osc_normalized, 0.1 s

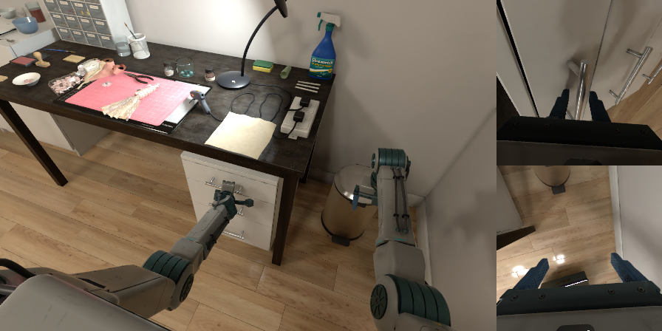R 713 -169 670, -1 -16 -99, -14 -98 16, 110. L 745 358 511, 77 33 -55, -58 -2 -82, 35. Head 21 46. Camera 130 30 1371, 65 25 -72, 36 -93 0

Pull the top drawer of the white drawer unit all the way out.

[0.000, 0.000, 0.000, 0.000, 0.000, 0.000, -1.00, 0.000, 0.000, 0.000, 0.000, 0.000, 0.000, 0.66, 0.000, 0.000]
